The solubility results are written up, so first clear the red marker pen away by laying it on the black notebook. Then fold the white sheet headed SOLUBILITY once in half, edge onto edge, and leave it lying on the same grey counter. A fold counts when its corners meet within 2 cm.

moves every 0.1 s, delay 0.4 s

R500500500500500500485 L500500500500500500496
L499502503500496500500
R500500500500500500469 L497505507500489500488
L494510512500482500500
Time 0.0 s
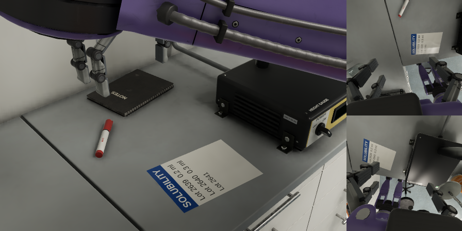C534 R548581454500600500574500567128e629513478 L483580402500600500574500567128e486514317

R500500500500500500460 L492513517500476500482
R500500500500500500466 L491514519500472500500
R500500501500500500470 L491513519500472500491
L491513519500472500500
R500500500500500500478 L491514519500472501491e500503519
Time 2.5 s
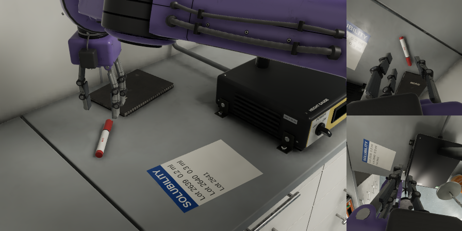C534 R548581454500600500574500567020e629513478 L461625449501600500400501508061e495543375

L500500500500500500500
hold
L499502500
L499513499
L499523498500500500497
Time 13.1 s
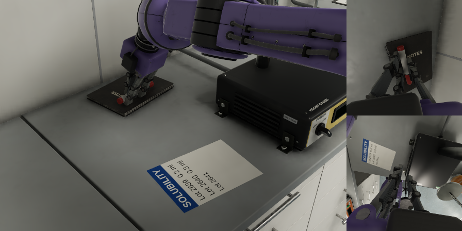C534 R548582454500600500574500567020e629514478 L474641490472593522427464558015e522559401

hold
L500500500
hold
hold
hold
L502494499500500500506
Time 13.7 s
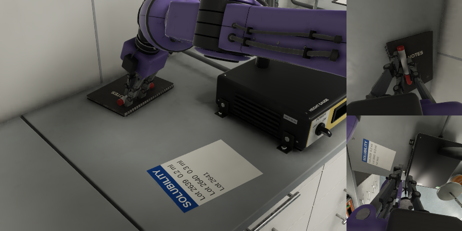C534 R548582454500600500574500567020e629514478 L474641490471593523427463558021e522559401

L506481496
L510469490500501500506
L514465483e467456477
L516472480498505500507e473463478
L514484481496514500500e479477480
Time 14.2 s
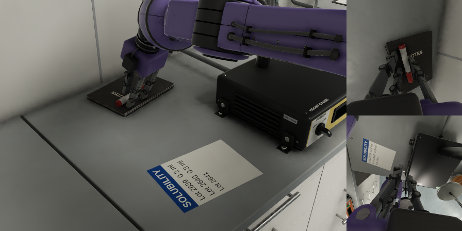C534 R548582454500600500574500567020e629514478 L475639489471593522427463558035e517555398

L513496481494522499509
L513498478493526499500
L516500474493527499510
L517501472493527500500
L517501472493527500509
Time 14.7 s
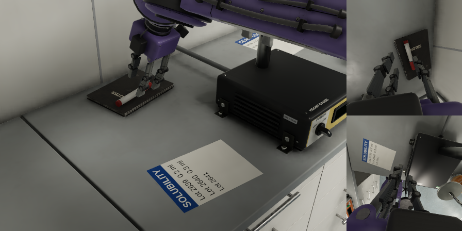C534 R548582454500600500574500567020e629514478 L482626480474594524437465569051e502538386

L517502472493528499500
L516502472493528499509
L516502471493527500500
L517502471493527500509
L517502472493527500500e494494487
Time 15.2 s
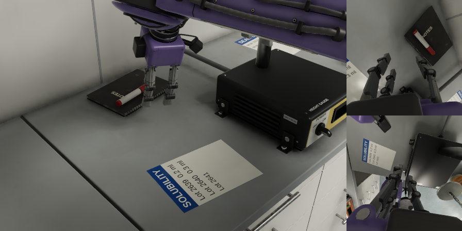C534 R548582454500600500574500567020e629514478 L492626464487597522486477596074e494534373

L517502472493527500509e495493488
L516502472493526500500e495495489
L516502472493526499510e496497490
L515502473493527500500
L514502476493527500510
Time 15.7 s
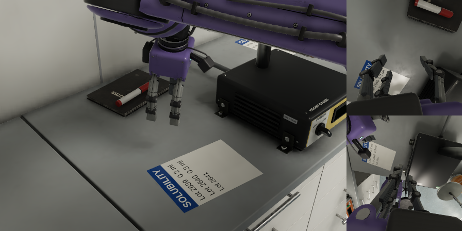C534 R548582454500600500574500567020e629514478 L500627450495599515532487594093e490531364

L512503480493527500500
L514506477495521500500
L519510468497510500500
L521513465e495499486
L518513471e496500489
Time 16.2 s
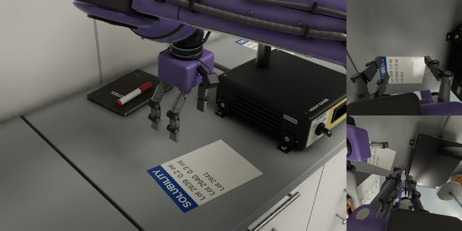C534 R548582454500600500574500567020e629514478 L509628436500600504575498566116e488530360

L512510482500500499500e498502494
hold
L500501500
L500500500
hold
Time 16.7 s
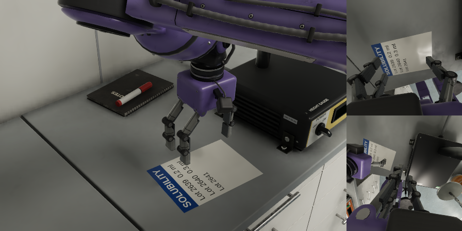C534 R548582454500600500574500567020e629514478 L519634420500600500584500555116e486530355

L500507500
L500520500
L500528500
L499528500
L500524500
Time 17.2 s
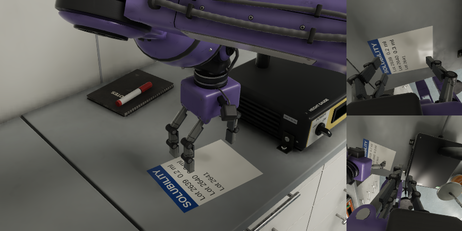C534 R548582454500600500574500567020e629514478 L519635419500600500584500555116e486531355

L500518499
L500510500500500500493
L500505500
L500504500500500500490
L500503499500500500490
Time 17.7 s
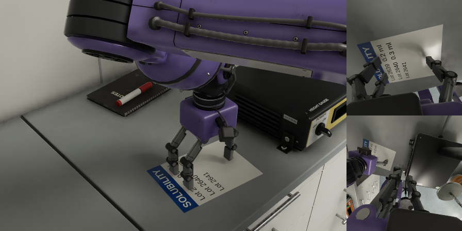C534 R548582454500600500574500567020e629514478 L519648419500600500584500555116e487540358

L499504498500500500490
L499503498500500500490
L500503498500500500490
L500503499500500500490
L500503499500500500490
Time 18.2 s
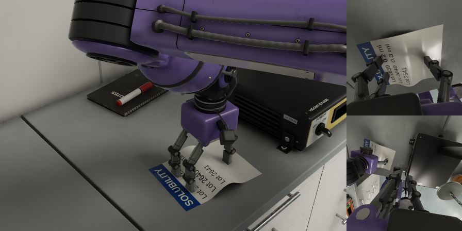C534 R549582454500600500574500567020e629514478 L519648420500600500584500555106e487539358

L499503499500500500490
L499503499500500500490
L499503499500500500490
L500503499500500500490
L500503499500500500490
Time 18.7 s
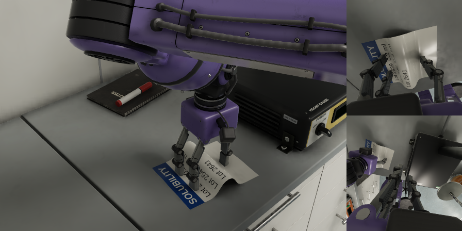C534 R548582454500600500574500567020e629514478 L519646420500600500584500555083e487538357

L499502498500500500490
L499501498500500500490
L500499499500500500490
L500497500500500500490
L500495500500500500490
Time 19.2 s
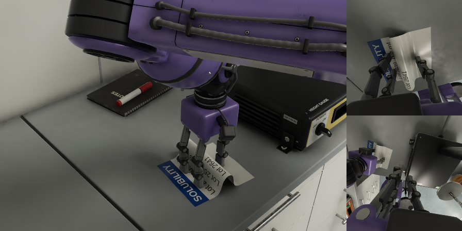C534 R548582454500600500574500567020e629514478 L519645420500600500584500555061e486538357

L500494500500500500490
L500494499500500500490
L500493499500500500490
L500491500500500499490
L500487500501500497490e498490493
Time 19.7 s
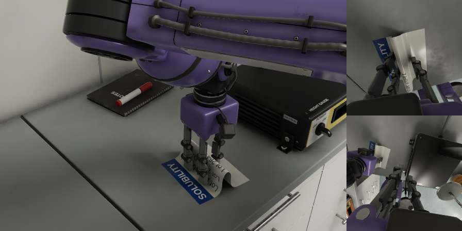C534 R548582454500600500574500567020e629514478 L519644419500600500584500554035e486536356

L500483500504500493492
L500481500507500489500
L501482500509500486497
L502485501510500484500
L503489502509500484507
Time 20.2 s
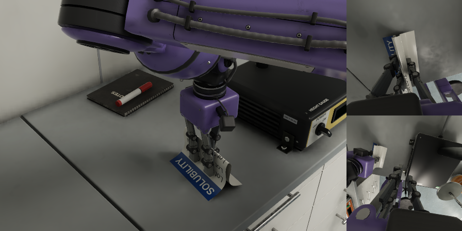C534 R548582454500600500574500567020e629514478 L519638419503600502584496554009e485532352

L503493502509500486500
L501496502507499490500
L500498501503499495500
hold
L501501500
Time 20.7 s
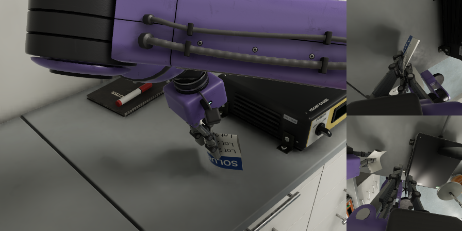C534 R548582454500600500574500567020e629514478 L520629420529594519579465551000e482535334

hold
hold
hold
hold
hold
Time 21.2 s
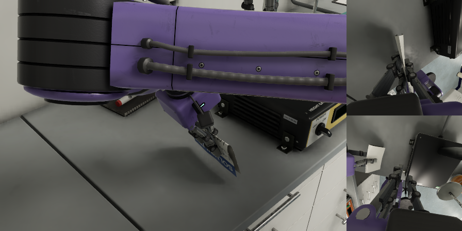C534 R548582454500600500574500567020e629514478 L520629420535591523576458550004e482536332

L496506497
L491512494
L487517492
L485518491
L485519490e500507494
L484517490e500506494
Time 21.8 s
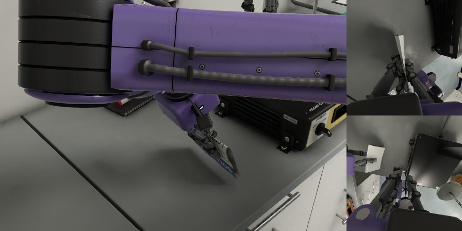C534 R548582454500600500574500567020e629514478 L518632418535591523576458550004e481537331

L485515491e500506494
L487512492500500500540
L491507494500500500540
L494504496500500501540
L497500498498500504540
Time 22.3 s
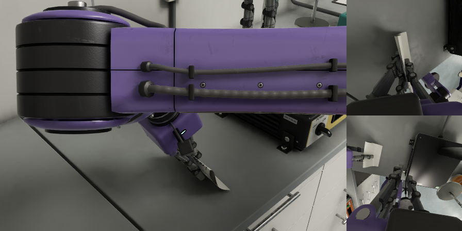C534 R548582454500600500574500567020e629514478 L510641414535591523576458550004e481542328

L498498498495500507540
L498497499493500510540
L497499498492500512526
L496499498491500514500
L496498498491500514500
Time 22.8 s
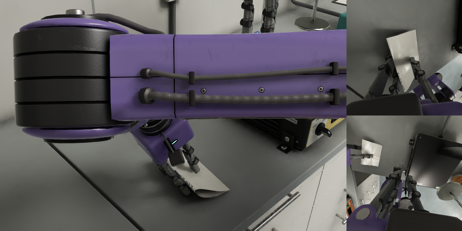C534 R548582454500600500574500567020e629514478 L507642411531593520578464551054e481541328

L497496498491500513500
L498494498492500512500e504488523
L498492499495501507500
L498490499
L498494498500500500500
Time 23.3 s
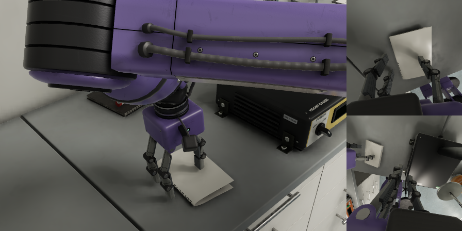C534 R548582454500600500574500567020e629514478 L505641410507600504583492555080e482535339

hold
hold
L501500501
L502500502
L508502506500499500500
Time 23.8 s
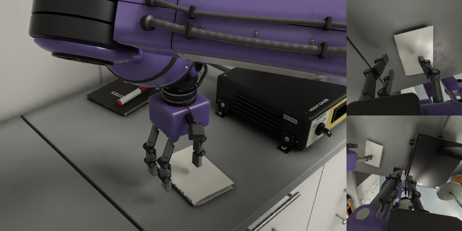C534 R548582454500600500574500567020e629514478 L504638410500600500584500555080e483531341

L514505511
L517508514500499500500
L515511513500498500500
L509514507
L503516502
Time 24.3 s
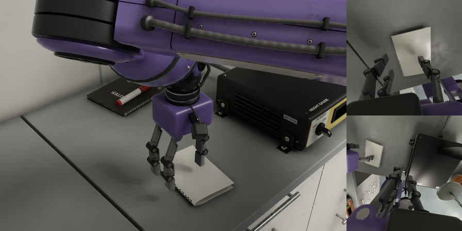C534 R548582454500600500574500567020e629514478 L508639412500600500583500555080e483532345

L501514500
L500510500
L500505500
hold
hold
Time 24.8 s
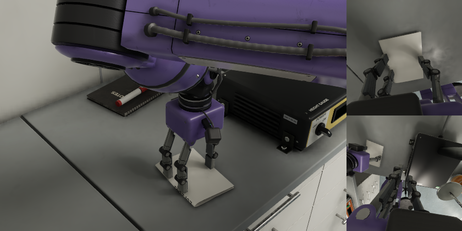C534 R548582454500600500574500567020e629514478 L512646416500600500582500557080e485538351

hold
L499494499
L499483499500500500508e499486496
L499471498
L500466495500500500525
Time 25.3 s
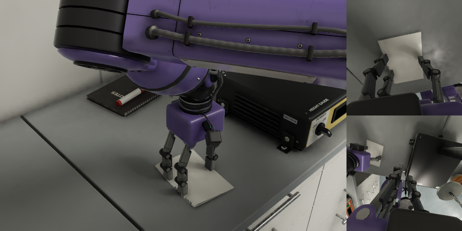C534 R548582454500600500574500567020e629514478 L512646416500600500582500557081e485538351

L500462492
L500458490500500499527
L499456490
L499458490499500500516e502474482
L500466492
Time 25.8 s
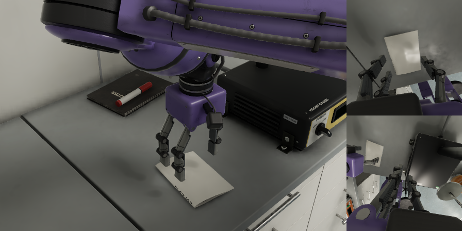C534 R548582454500600500574500567020e629514478 L512631414500600500582500557106e484528345

L500476495
L500488497
hold
hold
hold
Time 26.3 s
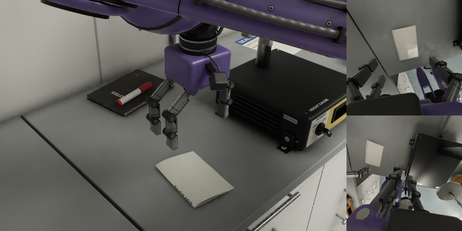C534 R548582454500600500574500567020e629514478 L512611409500600500582500557128e485517336

R500500500500500500540
R500500500500500500540
R500500500500500500540
R500500500500500500540
R500500500500500500540
R500500500500500500540
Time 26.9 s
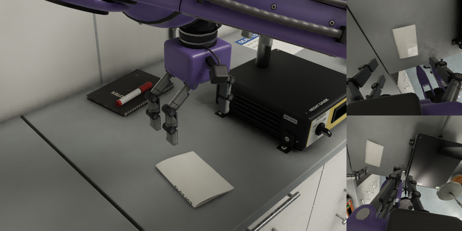C534 R548582454500600500574500567020e629514478 L512610409500600500582500557128e485516336

R500500500500500500540
R500500500500500500540
R500500500500500500540
R500500500500500500540
R500500500500500500528
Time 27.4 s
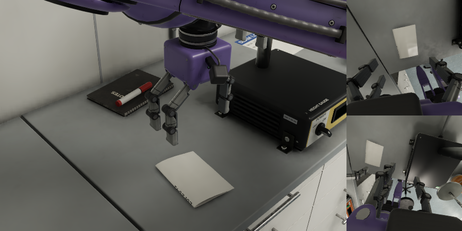C534 R548582454500600500574500567075e629514478 L512610409500600500582500557128e485516336

hold
hold
hold
hold
hold
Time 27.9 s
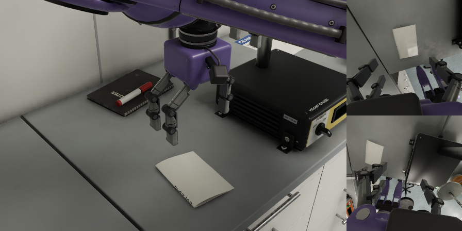C534 R548582454500600500574500567108e629514478 L512610409500600500582500557128e485516336

hold
hold
hold
hold
hold
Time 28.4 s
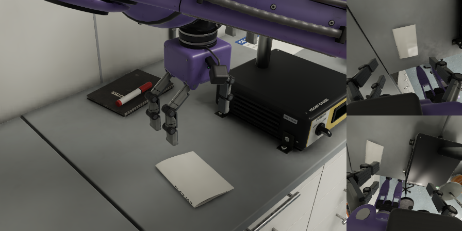C534 R548582454500600500574500567128e629514478 L512610409500600500582500557128e485516336

hold
hold
hold
hold
hold
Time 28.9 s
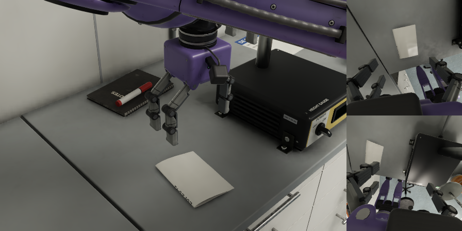C534 R548582454500600500574500567128e629514478 L512610409500600500582500557128e485516336

done
